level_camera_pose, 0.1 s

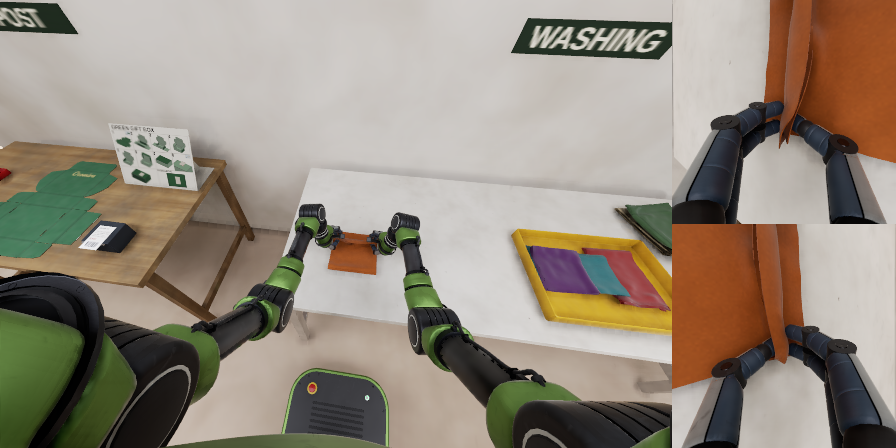R 157 828 545, -30 77 57, 12 -56 82, 1, tips 0 -8 145, 12 9 147, -12 10 146. L 8 827 566, 44 77 46, -11 56 -82, 1, tips 0 9 144, 12 -9 146, -12 -9 145. Base. Head 8 52. Camera 861, 0 79 61, 100 0 0
R539707386470577557512444582001t500500500i500500500m500500500 L502707392544577546489556418001t500500500i500500500m500500500 B500500500 E500500

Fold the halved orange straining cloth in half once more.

R539707387470578556512445583000t500504498i500497499m500497498 L502707392544578545489554417000t500497499i500503499m500501500
